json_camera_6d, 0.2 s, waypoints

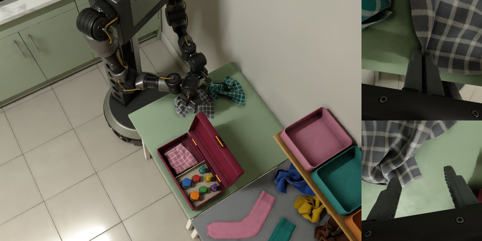R 47 -69 1857, 1 46 89, 73 61 -32, 60. L 86 -196 1968, 1 49 87, -87 43 -23, 3. Base. Camera 1753, 3 -40 -91
{"right": {"position": [0.047, -0.069, 1.857], "rotation": [0.689, -0.646, 0.330, 0.725, 0.608, -0.324], "gripper": 0.060}, "left": {"position": [0.086, -0.196, 1.968], "rotation": [0.488, 0.758, -0.433, -0.873, 0.430, -0.232], "gripper": 0.003}, "base": [0.000, 0.000, 0.000]}

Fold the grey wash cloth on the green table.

{"right": {"position": [0.064, -0.073, 1.864], "rotation": [0.680, -0.642, 0.355, 0.733, 0.614, -0.295], "gripper": 0.060}, "left": {"position": [0.078, -0.210, 1.972], "rotation": [0.453, 0.765, -0.458, -0.891, 0.397, -0.219], "gripper": 0.002}, "base": [0.000, 0.000, 0.000]}
